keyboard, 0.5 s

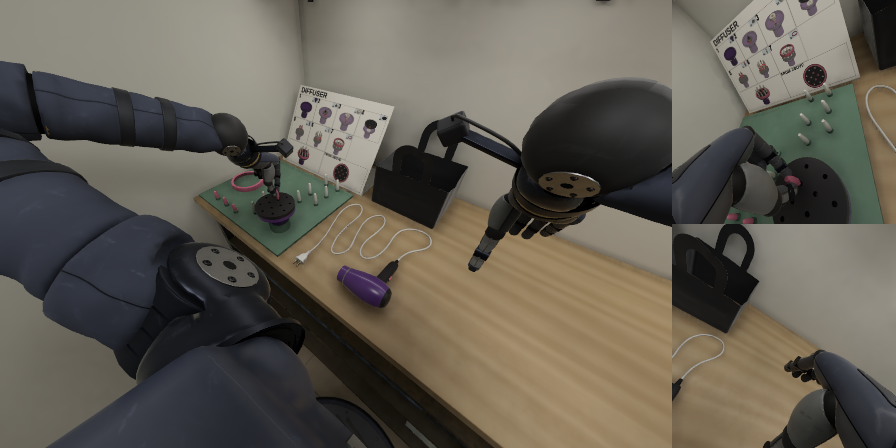R 241 262 227, 0 100 0, 76 0 65, 96, tips 15 -12 123, 21 106 124, 4 106 125, -13 107 122, -28 104 102. L -167 366 507, 0 100 0, -16 0 -99, 0, tips 15 -36 125, 16 -57 126, 7 -45 63, -10 -43 56, -22 -41 51. Base. Head 49 44. Camera 497, 0 70 71, 100 0 0

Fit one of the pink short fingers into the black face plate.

L> f8 w1
